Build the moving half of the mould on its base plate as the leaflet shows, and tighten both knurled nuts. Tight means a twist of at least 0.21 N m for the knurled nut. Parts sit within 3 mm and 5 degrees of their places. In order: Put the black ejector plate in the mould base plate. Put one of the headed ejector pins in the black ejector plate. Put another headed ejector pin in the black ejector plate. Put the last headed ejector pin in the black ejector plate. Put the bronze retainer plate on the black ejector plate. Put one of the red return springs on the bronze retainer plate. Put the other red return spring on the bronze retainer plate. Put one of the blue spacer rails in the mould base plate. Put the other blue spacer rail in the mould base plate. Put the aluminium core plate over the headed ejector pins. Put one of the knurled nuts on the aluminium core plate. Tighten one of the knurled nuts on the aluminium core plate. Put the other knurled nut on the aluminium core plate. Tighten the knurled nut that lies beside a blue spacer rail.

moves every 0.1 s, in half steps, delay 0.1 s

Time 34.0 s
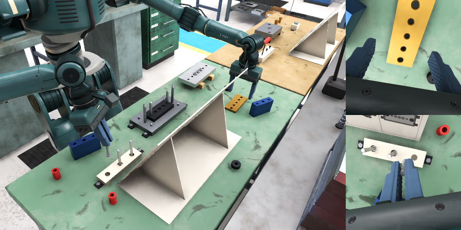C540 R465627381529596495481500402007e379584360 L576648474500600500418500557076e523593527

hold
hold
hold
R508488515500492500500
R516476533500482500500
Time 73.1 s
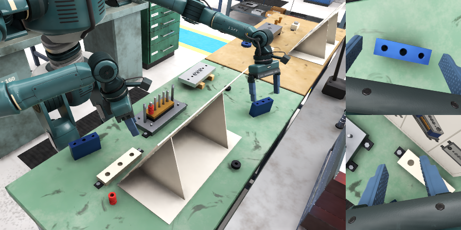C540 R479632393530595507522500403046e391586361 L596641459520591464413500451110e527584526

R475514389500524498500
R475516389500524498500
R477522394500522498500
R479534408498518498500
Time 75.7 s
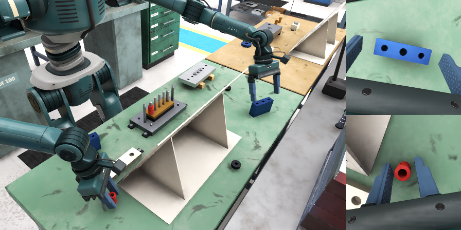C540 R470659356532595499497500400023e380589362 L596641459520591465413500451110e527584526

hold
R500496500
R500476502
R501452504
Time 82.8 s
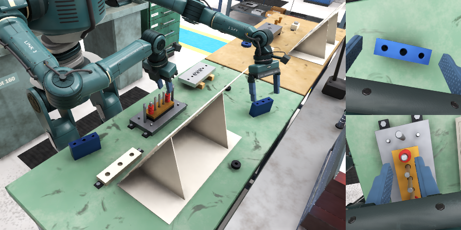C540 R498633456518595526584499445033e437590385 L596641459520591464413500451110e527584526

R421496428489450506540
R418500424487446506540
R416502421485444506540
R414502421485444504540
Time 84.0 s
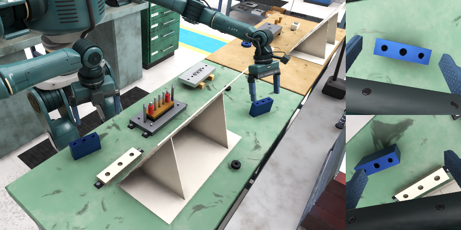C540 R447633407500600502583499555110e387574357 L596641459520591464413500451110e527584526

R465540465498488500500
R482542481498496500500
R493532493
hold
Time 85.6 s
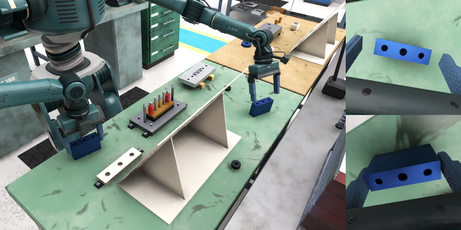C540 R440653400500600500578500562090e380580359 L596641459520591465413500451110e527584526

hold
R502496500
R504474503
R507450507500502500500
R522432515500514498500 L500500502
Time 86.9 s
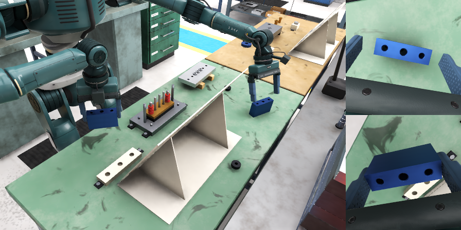C540 R454633411500600500597500523090e399579360 L596641459520591465413500451110e527584526

hold
R509488507500510500500
R522482517500522500500
R536472527500532498500
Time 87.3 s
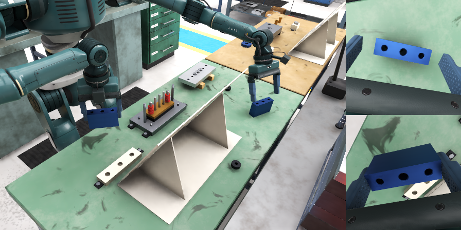C540 R455632412500600500598500517090e403579361 L596641459520591465413500451110e526584526

R545466537500542498500
R551462542500548498500
R552462544500550498500
R553460542500552498500
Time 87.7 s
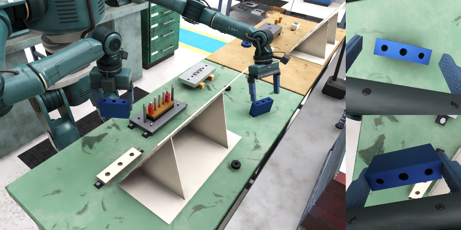C540 R465626420500600500599500485090e417580366 L596641459520591465413500451110e526584526

R553462542500552500500e570470530
R554466544500550500500e568458530
R553472542500544498500e558474533
R545486537500532498500e546492533
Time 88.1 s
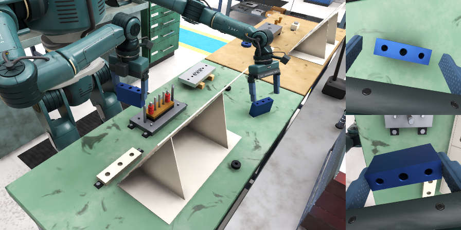C540 R477619429499600500587501450090e431574373 L596641459520591465413500451110e527584526

R536502527500518498500e534502529
R524520518e520508519
R513528510e508514511
R504518503500500500500e501510504
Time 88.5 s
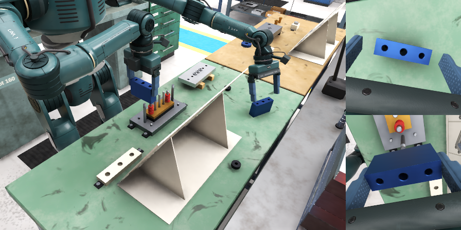C540 R484622435500600500580500440090e436576377 L596641459520591465413500451110e526585526

Re500500500
hold
hold
hold
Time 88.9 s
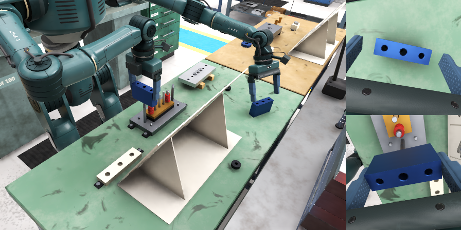C540 R484624435500600500580500440090e436577377 L596641459520591465413500451110e527585526

R500500500
R500506500
R498508500
R498508500
R500508500
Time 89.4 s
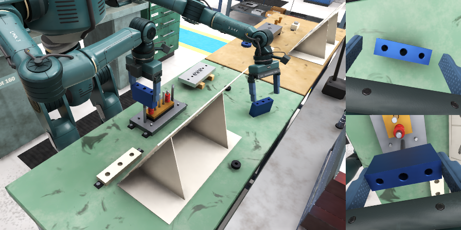C540 R484627435500600500580500440090e435578377 L596641459520591465413500451110e527584526

R500508500
R502508502
R500508500
hold
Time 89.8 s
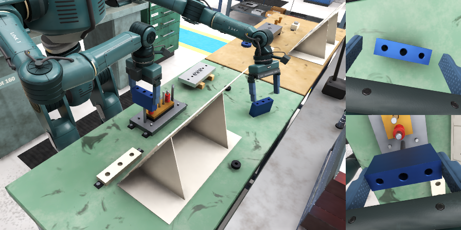C540 R484630434500600500580500440090e435579378 L596641459520591465413500451110e527584526

hold
hold
R502508500
R502526500
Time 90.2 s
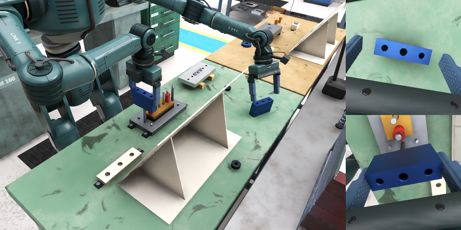C540 R484630434500600500580500440090e435580378 L596641459520591465413500451110e527584526

R502542500
R502548500
R502544500
R502538500
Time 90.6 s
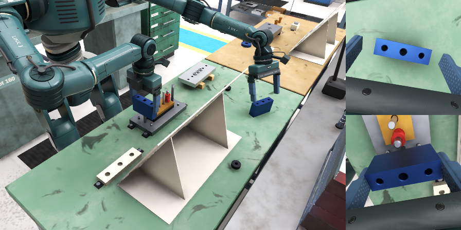C540 R484641435500600500580500440090e434585379 L596641459520591465413500451110e526585526

R502526500
R502516500
R502510500
R502508500
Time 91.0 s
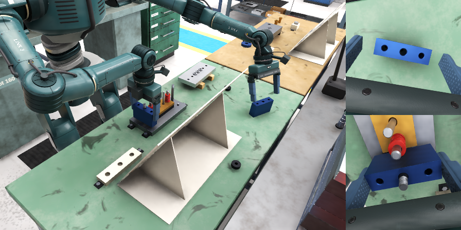C540 R484647435500600500580500440090e433587379 L596641459520591465413500451110e527584526

R502502500
hold
hold
R502502500498500500514
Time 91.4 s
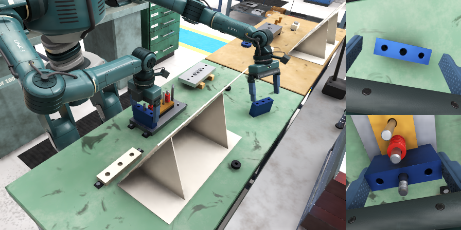C540 R484648435500600500580501440090e433587379 L596641459520591465413500451110e527584526

hold
hold
R498502500500500500500
R498490500 L498508498
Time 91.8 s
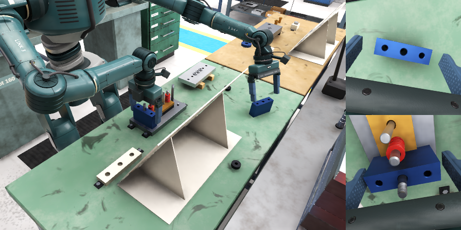C540 R484648435500600500580500440104e433588380 L596641460520591465413500451110e527585526

R498474500 L498522498
R498456498 L500536498
R495444493 L500544498500502500500
R491442480498500498500 L498540498
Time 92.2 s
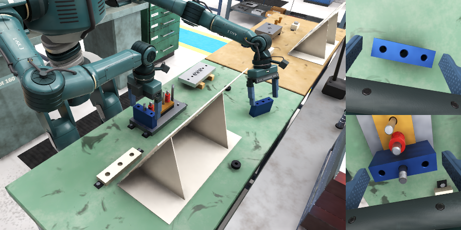C540 R484640434500600500580500440104e433584378 L596648459519591464413500452110e526587523

R483450461497500495500 L500528500
R476462440495500491500 L500516500500500500466
R467474420492500489500
R463484406488500486500
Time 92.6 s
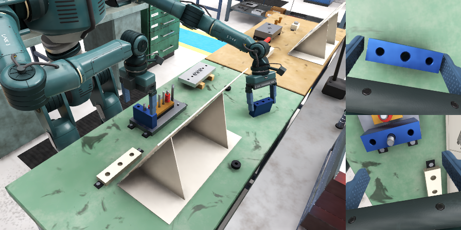C540 R479631422506600496580493440104e424578369 L596652459519591464412500452096e525588521

R460488397488500484500 L500500500
R458490395488500482500
R458490395488500482500
R460492395488500484500
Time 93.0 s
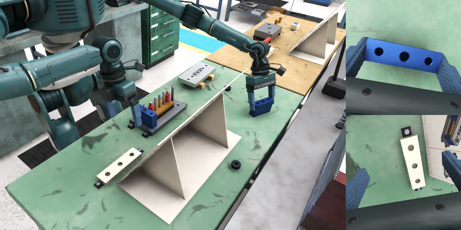C540 R470629399519597487578477441104e401574359 L596652459519591464412500452090e525588521

R462492400488500486500
R466492416490500488500 L498488500
R474494440495500493500 L496466499
R485496464 L484442498498502498500
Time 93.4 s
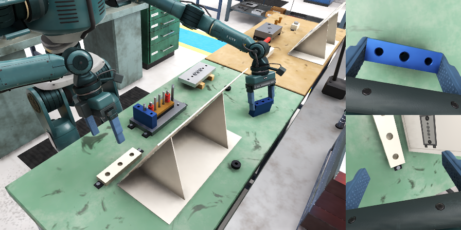C540 R463627381528594481575467444104e381571357 L595651459519592465412500452090e525588523

R492498485498502500500 L464428497498508498500
L441432504500516500500
R498500502 L425444503498526500500
L425460501498530500500
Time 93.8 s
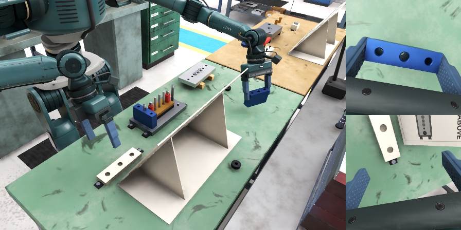C540 R462627379528594480575466443104e380570357 L584638460516592463408500462090e525585537

L437474499498526500500
L462480499498518500500
L484486500
hold
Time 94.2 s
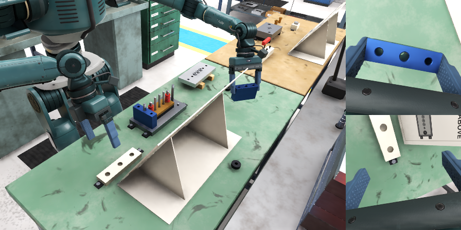C540 R462627379527594480575466443104e380570357 L575635460510592461403500475090e524585542

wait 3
L498492500
L498490500
hold
hold
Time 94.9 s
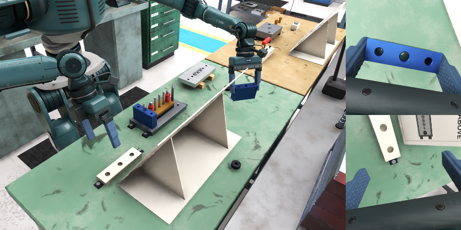C540 R462627379527594480575466443104e380570357 L575635460510591461403500475090e525585542

hold
L478488501500508500500
L455484502500518500500
L431478504498528500500
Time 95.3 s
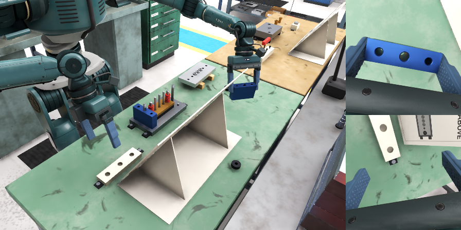C540 R462627379527594480575466443104e380570357 L571634460508592460402500481090e524584544

L414472506498536500500
L406470505500538500500
L404470504500538500500
R498500500 L404472504500540500500
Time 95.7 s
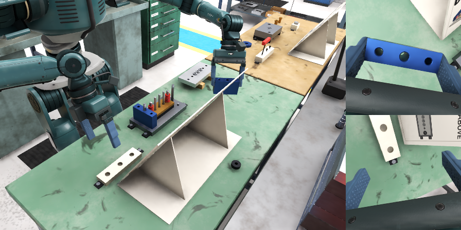C540 R462627379528594480575466443104e380570357 L551629461497591460400500508090e522583552

L404470504500540500500
L404470506500540502500
L404472506500540502500
L404472506500540500500
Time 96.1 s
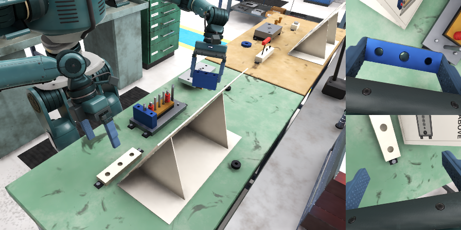C540 R462627379528594480575466443104e379570357 L531624463485591462407500537090e521581556

L404472506500538500500
L408476507500532502500
L414482506500526502500
L437498503500516500500
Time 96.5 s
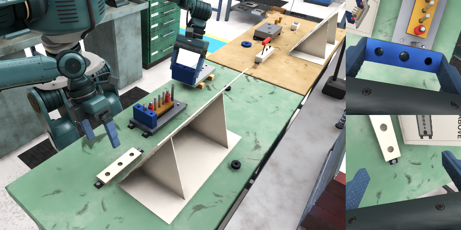C540 R462627379528594480575466443104e379570357 L512620464477592467419500558090e521581557

L461512503
L486512502
hold
L500494500
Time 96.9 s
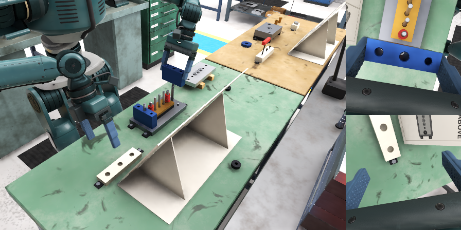C540 R462627379528594480575466443104e379570357 L507623465476592468420500560090e520582557

hold
hold
L500500500
L500508502500502502500
L498510502
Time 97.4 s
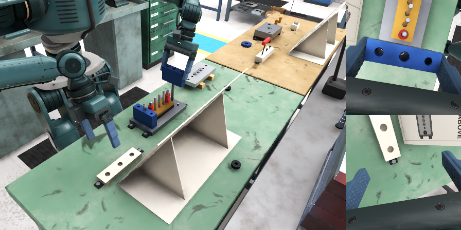C540 R462627379528594480575466443104e379570357 L507624465475591468421500561090e520582557

L498508500
L500508500
L500508502
L500508502
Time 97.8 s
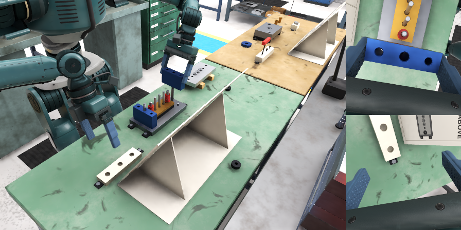C540 R462627379528594480575466443104e379570357 L506627465475591468421499561090e520583557

L500510500
hold
hold
hold
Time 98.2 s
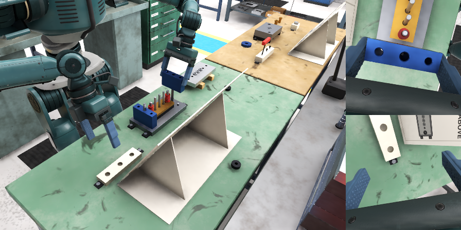C540 R462627379528594480575466443104e379570357 L506629465475591468421499561090e519584557

hold
hold
L500496502
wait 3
L500508502
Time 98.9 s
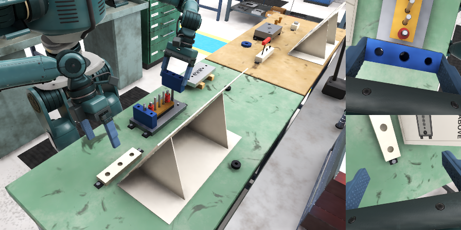C540 R462627379528594480575466443104e379570357 L506629465475591468421499561090e519584557

L500526502
L500542502
L500548502
L500546502
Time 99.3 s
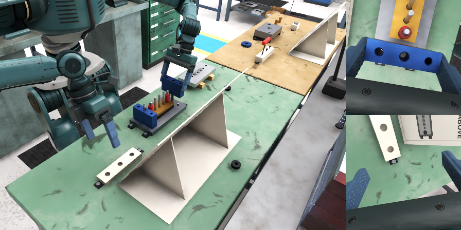C540 R462627379528594480575466443104e379570357 L506638465475591468421500561090e518587558

L500538502500500498500
L500526502
L500516502
L500510502
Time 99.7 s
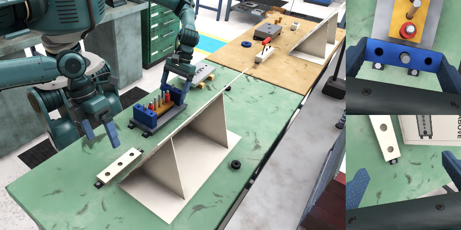C540 R462627379528594480575466443104e379570357 L506645465475591467421500561090e517590558

L500510502
hold
hold
L500504502500500500514
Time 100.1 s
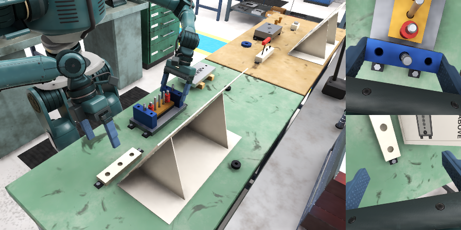C540 R462627379528594480575466443104e379570357 L506647465475591468421500561090e517590557

hold
hold
hold
L500498500
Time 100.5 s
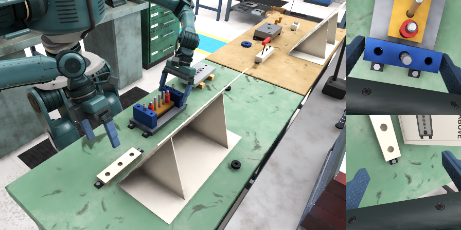C540 R462627379528594480575466443104e379570357 L506647465475591468421500561104e517590558

L500484500
L500468500
L501458504
L506458511500500498500
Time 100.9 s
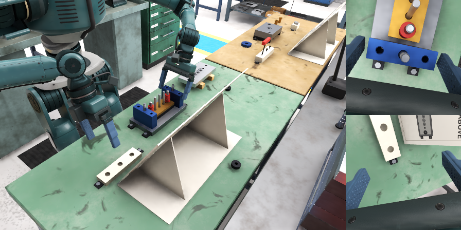C540 R462627379528594480575466443104e379570357 L506641465475591468421500561104e517588558

L518470531505500497500
L529486553507500495506
L542500577513498492500
L549508592518496486500
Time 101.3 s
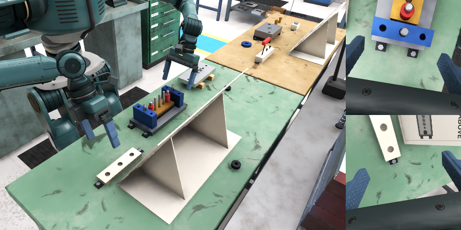C540 R462627379528594480575466443104e379570357 L513638476479594473420500560110e516582566

L553512598520496485500
L555512599520498485500
L556512601522498485500
L554512601522496485500
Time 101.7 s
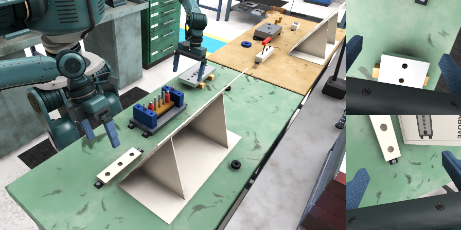C540 R462627379528594480575466443104e379570357 L524640497491599487419500559110e511572576

L553512596520496487500
L548510588518498488500
L537508568513498492500
L524504546
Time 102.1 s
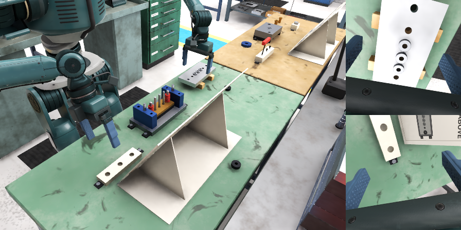C540 R462627379528594480575466443104e379570357 L534643515499600499418500557110e506566582

L511502522502500498500
hold
L500500500
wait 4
L502502498
hold
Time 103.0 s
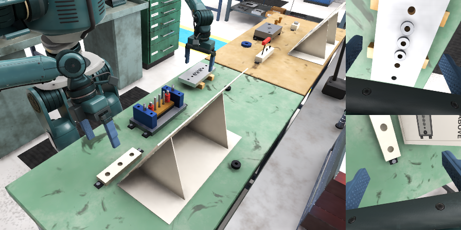C540 R462627379528594480575466443104e379570357 L536643518500600500418500557110e506564583

hold
hold
L498516500
L498532500
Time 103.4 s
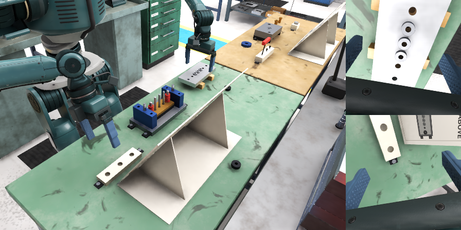C540 R462627379528594480575466443104e379570357 L536644518500600500418500557110e506565582

L498542502500502500500
L500540500
L500534500
L500524500
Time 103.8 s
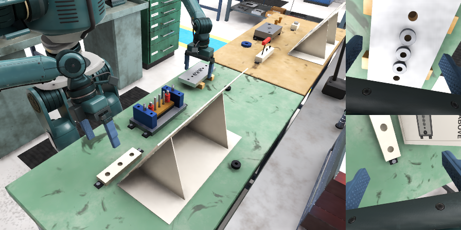C540 R462627379528594480575466443104e379570357 L536653518500600500418500557110e507568581

L500512500
L500504500
hold
L500500500500500500466
hold
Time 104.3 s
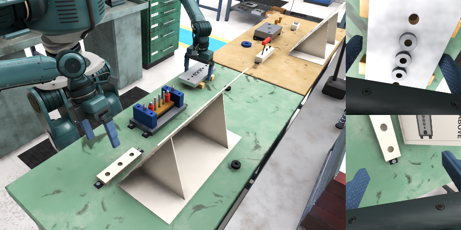C540 R462627379528594480575466443104e379570357 L536654518500600500418500557109e507569581

hold
hold
hold
hold
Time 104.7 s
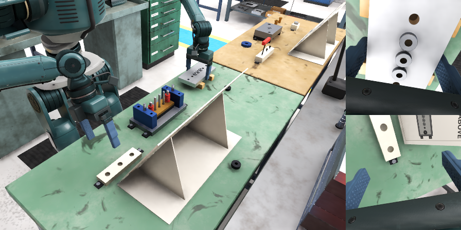C540 R462627379528594480575466443104e379570357 L536654518500600500418500558090e507569581

L498490500
L498470500
L499448494
L496434487
L491428480
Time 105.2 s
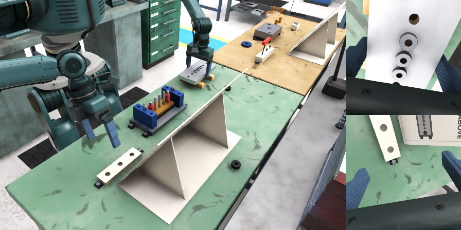C540 R462627379528594480575466443104e379570357 L535648517500600500418500558090e506566582

L486434474
L481448467
L479462467
L486474474
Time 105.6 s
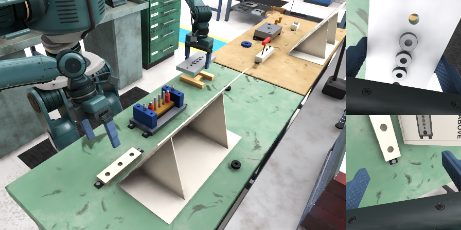C540 R462627379528594480575466443104e379570357 L532636512500600500418500558090e507566581

L494486487
hold
hold
L488486482500502500500
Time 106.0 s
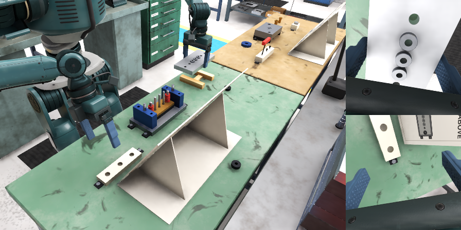C540 R462627379528594480575466443104e380570357 L531634509500600500418500558090e508567580

L475478460e520514477
L461474434
L453478419
L446486409500502502500
